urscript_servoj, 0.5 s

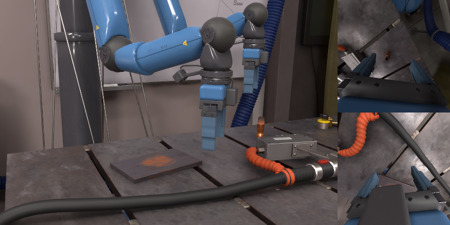R joints 19 13 94 0 -106 -22, 485 -358 101, 0 0 -100, 4 -100 0, 94. L joints -22 19 95 0 -114 22, 503 42 158, 0 0 -100, 0 100 0, 94. Torso joints 713. Camera 665 -1094 333, -36 91 -23, 93 37 1
servoj([0.3375, 0.2185, 1.6372, -0.0011, -1.8566, -0.3822]) # right
rq_move(0) # right
servoj([-0.3889, 0.3292, 1.6635, -0.0002, -1.9931, 0.3889]) # left
rq_move(0) # left
set_torso([0.713])

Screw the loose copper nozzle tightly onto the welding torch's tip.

servoj([0.0892, 0.3112, 1.4904, 0.0023, -1.7997, -0.3672]) # right
servoj([-0.3937, 0.3720, 1.5238, -0.0012, -1.8968, 0.3934]) # left
rq_move(98) # left
